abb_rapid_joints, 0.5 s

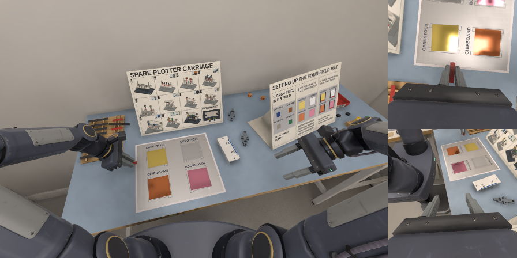R joints 14 7 -30 110 22 85 40, 294 -305 170, -1 73 -68, 100 0 -1, 65. L joints 29 21 14 117 1 39 -98, 399 231 53, 10 -41 -91, -98 -17 -3, 12. Torso joints 515. Base. Head -3 50. Camera 49 -4 664, 64 -3 -77, -5 -100 0
T_ROB_R: MoveAbsJ [14.2,6.6,-30.1,109.9,22.0,85.0,39.6], vmax, fine, tool0;
T_ROB_R: g_MoveTo 64.7;
T_ROB_L: MoveAbsJ [29.0,20.8,14.3,116.8,0.9,38.7,-97.9], vmax, fine, tool0;
T_ROB_L: g_MoveTo 12.1;
Set_torso [514.7];
Set_base [0.0,0.0,0.0];
Set_head [-3.1,49.9];

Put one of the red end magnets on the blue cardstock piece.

T_ROB_R: MoveAbsJ [14.2,6.7,-30.1,109.8,22.0,85.0,39.6], vmax, fine, tool0;
T_ROB_L: MoveAbsJ [16.3,11.6,17.8,141.4,1.2,20.6,-82.3], vmax, fine, tool0;
T_ROB_L: g_MoveTo 9.7;
Set_base [0.1,0.1,0.0];
